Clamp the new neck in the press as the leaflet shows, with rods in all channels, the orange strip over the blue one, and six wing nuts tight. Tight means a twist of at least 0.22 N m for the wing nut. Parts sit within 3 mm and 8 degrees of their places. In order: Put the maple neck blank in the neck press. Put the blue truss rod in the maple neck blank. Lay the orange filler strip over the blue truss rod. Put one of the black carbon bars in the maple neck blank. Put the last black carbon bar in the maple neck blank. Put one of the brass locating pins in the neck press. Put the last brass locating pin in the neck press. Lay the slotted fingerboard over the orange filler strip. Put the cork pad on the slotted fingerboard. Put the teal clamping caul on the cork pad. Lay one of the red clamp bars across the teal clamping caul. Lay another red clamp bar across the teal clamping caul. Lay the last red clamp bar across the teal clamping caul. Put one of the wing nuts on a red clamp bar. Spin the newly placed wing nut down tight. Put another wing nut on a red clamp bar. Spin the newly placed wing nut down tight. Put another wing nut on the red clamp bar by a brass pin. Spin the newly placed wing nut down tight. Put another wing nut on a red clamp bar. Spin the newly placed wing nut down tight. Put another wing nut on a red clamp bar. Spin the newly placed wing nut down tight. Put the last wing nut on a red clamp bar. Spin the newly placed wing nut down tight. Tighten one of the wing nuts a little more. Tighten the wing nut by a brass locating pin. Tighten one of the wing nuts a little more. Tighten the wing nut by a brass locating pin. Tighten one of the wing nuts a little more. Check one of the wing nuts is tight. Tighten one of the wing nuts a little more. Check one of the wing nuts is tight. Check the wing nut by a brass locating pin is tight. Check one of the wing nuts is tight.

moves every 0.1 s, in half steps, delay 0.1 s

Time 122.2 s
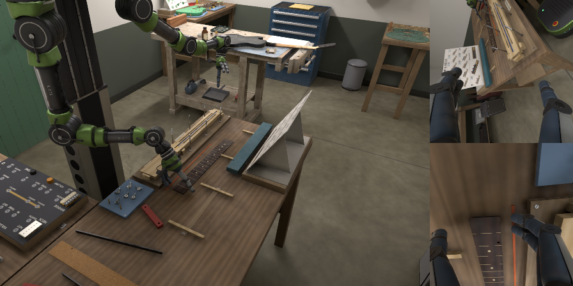C535 R463724496500600500412500547104t500403632i512524646m488524646e361661503 L517683687507552415473583549126t500575645i512426647m488426647e465624659

Rt500498498
Rt500497497
Rt500496496
R498500500t500499499
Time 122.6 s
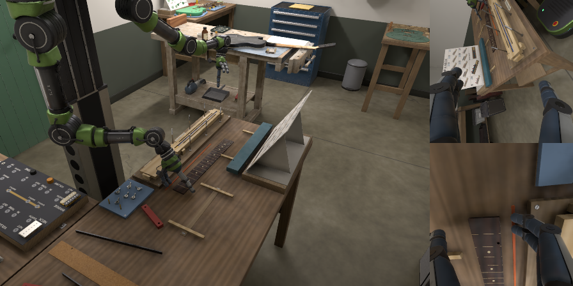C535 R463724496500600500412500547106t500400630i512524646m488524646e361661503 L517683687507552415473583549126t500575645i512426647m488426647e465624659

Rt500501501
R498500500
R498500500t500501501
R498502500
hold
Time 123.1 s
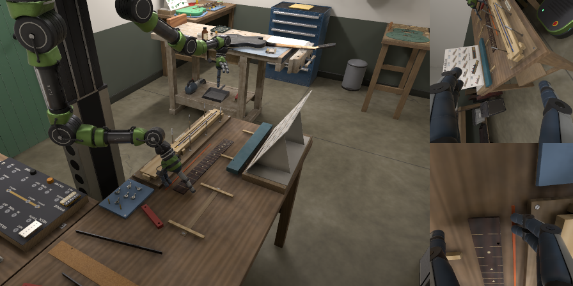C535 R463725496500600500412500547107t500400629i512524646m488524646e361661503 L517683687507552415473583549126t500575645i512426647m488426647e465624659

R498502500
R498502500t500499500
Rm500501501
Rt500499499i500501501
Rt500497497m500502501
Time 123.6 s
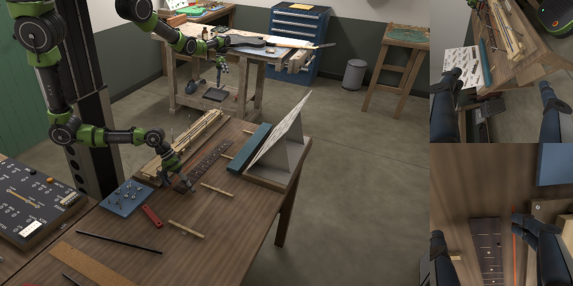C535 R463725496500600500412500547108t500399629i512524646m488524646e361661503 L517683687507552415473583549126t500575645i512426647m488426647e465624659

Ri500502501
R496502499t500498498m500502501
hold
hold
R495502497
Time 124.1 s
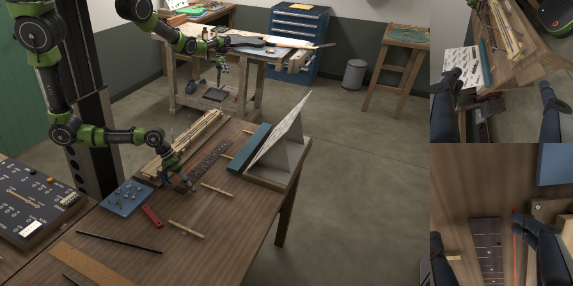C535 R463725496500600500412500547111t500396627i512524647m488525647e361661503 L517683687507552415473583549126t500575645i512426647m488426647e465624659

R494502492500502500500t500501501
R493502484
R491502477
R490502471
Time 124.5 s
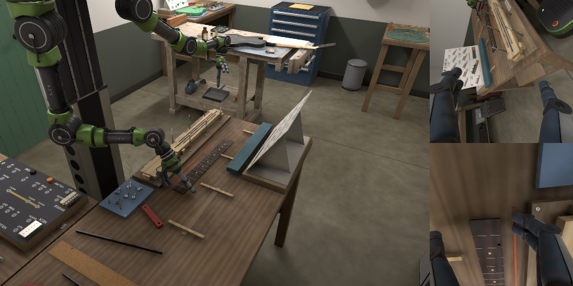C535 R463725495500600500412500548111t500397627i512525647m488525647e361661503 L517683687507552415473583549126t500575645i512426647m488426647e465624659

R487502466
R488502464
R486502464
R486500464i500499499m500499499
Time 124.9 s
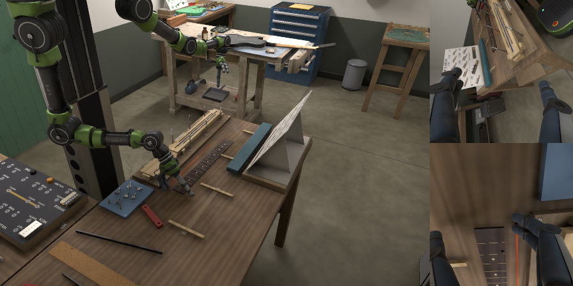C535 R462725490500600500412500548111t500397627i512526647m488525647e360661504 L517683687507552415473583549126t500575645i512426647m488426647e465624659

R486498464498502498500t500499500m500498499
R498498500500500500500
Rt500499499
Rm500501500
